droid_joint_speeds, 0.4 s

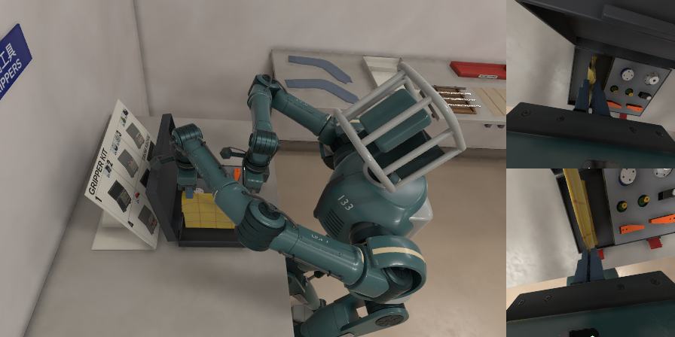R joints 105 29 -82 119 -81 97 -91, 365 -65 197, 17 0 -99, 4 -100 1, 2. L joints 111 -5 -103 54 115 -91 59, 521 -55 199, 0 0 -100, 4 -100 0, 7. Torso joints 314. Base. Camera 403 620 999, -6 -70 -71, -100 -1 9

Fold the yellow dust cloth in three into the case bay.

[0.06, -0.21, 0.04, -0.16, 0.06, 0.04, 0.06, 1.00, 0.07, 0.18, 0.03, 0.15, 0.00, -0.05, -0.01, 0.95, -0.002, 0.000, 0.000, 0.000]
